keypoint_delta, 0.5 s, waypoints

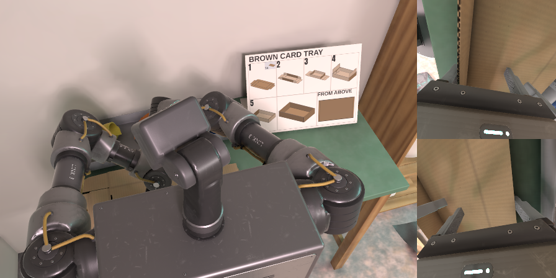R -175 1171 757, -9 95 -31, -21 29 93, 109. L -164 1178 592, -4 98 19, -21 -20 96, 85. Base. Camera 1203, -2 79 61, 100 2 0

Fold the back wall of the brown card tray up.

R500500499500500504501498495 L489502516517514477516494483 B500500500
